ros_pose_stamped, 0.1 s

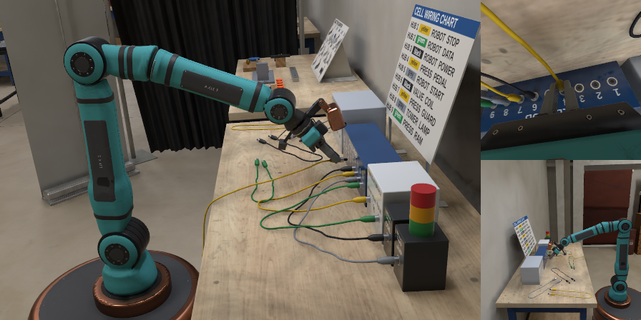R 742 16 59, 67 6 -74, -9 100 0, 14. Base. Camera 674 -1350 608, -14 92 -37, 99 12 -8
pose: {position: {x: 0.7418, y: 0.0158, z: 0.0588}, orientation: {x: -0.043, y: 0.932, z: 0.015, w: 0.359}}
gripper: {position: 0.0135}
base: {forward: 0.0000, left: 0.0000, turn_left: 0.000}

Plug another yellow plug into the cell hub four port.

pose: {position: {x: 0.7445, y: 0.0180, z: 0.0595}, orientation: {x: -0.046, y: 0.932, z: 0.017, w: 0.359}}
gripper: {position: 0.0003}
base: {forward: 0.0001, left: 0.0000, turn_left: 0.000}
